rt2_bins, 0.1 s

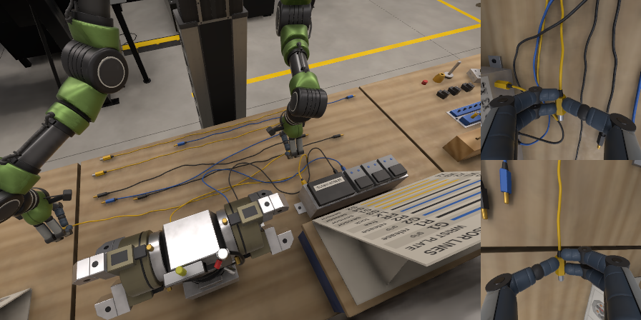R 406 -608 54, 23 4 -97, 96 16 23, 4, tips 0 -11 128, 12 9 131, -12 11 131. L 393 99 54, 25 -4 -97, -96 6 -26, 4, tips 0 10 127, 12 -11 131, -12 -12 132. Base. Camera 756 -206 691, -52 18 -84, 35 94 -1

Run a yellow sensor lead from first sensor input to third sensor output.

0 126 139 136 128 126 146 255 128 128 128 128 128 128 128 128 128 128 132 135 128 123 107 255 128 128 128 128 129 127 128 129 127 128 128 128
